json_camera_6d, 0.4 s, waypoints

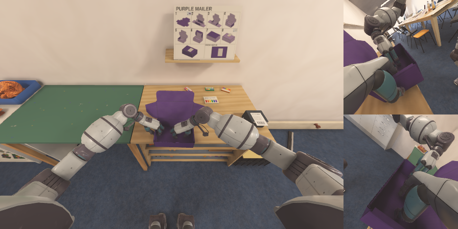R 59 147 815, -2 57 82, -100 1 -2, 40, tips 21 28 153, 30 88 155, 6 88 154. L -109 132 816, 11 64 76, -99 5 10, 4, tips 22 -49 151, 29 -72 153, 6 -73 152. Base. Head 0 50. Camera 1543, 0 -64 -77
{"right": {"position": [0.059, 0.147, 0.815], "rotation": [0.019, 0.820, -0.572, -1.000, 0.007, -0.023], "gripper": 0.040, "thumb": [0.021, 0.028, 0.153], "index": [0.030, 0.088, 0.155], "middle": [0.006, 0.088, 0.154]}, "left": {"position": [-0.109, 0.132, 0.816], "rotation": [-0.027, 0.764, -0.645, -0.993, 0.051, 0.102], "gripper": 0.004, "thumb": [0.022, -0.049, 0.151], "index": [0.029, -0.072, 0.153], "middle": [0.006, -0.073, 0.152]}, "base": [0.000, 0.000, 0.000], "head": [-0.001, 0.874]}

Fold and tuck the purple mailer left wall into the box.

{"right": {"position": [0.059, 0.158, 0.825], "rotation": [0.017, 0.813, -0.582, -0.999, -0.003, -0.033], "gripper": 0.042, "thumb": [0.028, 0.026, 0.154], "index": [0.029, 0.090, 0.155], "middle": [0.006, 0.088, 0.154]}, "left": {"position": [-0.110, 0.132, 0.817], "rotation": [-0.025, 0.767, -0.642, -0.979, 0.112, 0.172], "gripper": 0.000, "thumb": [0.026, -0.073, 0.142], "index": [0.029, -0.054, 0.146], "middle": [0.006, -0.065, 0.150]}, "base": [0.000, 0.000, 0.000], "head": [-0.001, 0.874]}
